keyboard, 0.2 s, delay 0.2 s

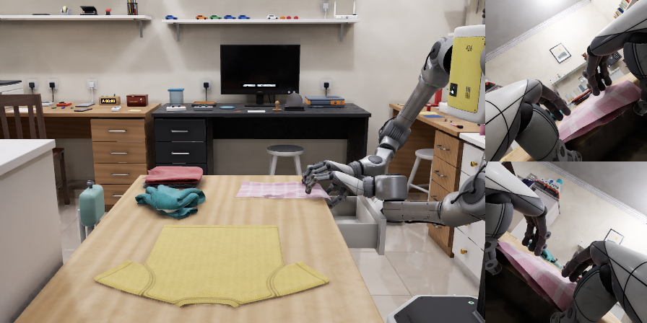R 240 468 1536, -72 67 -17, -65 -74 -15, 59, tips 13 14 134, 25 88 135, 7 90 135, -11 88 131. L 237 465 1436, -72 67 19, 65 74 -17, 59, tips 13 -14 134, 25 -89 135, 7 -89 135, -11 -87 131. Base. Camera 1222, 0 24 97, 100 0 0

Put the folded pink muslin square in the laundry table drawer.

R> d3 r2 w1 x13 thumb 0 1 0 index 0 -3 0 middle 0 -3 0 ring 0 -2 0 L> d2 r2 s1 x7 thumb 1 1 0 index 0 3 0 middle 0 3 0 ring 0 2 0
